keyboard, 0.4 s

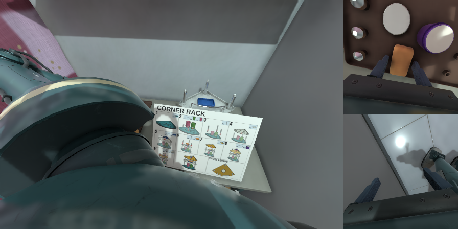R 236 942 -374, 3 100 -1, -94 3 34, 110. L -238 555 400, 0 100 0, 11 0 99, 60. Base. Head 52 46. Camera 1385, 0 72 70, 100 0 0

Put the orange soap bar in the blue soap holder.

L> x8
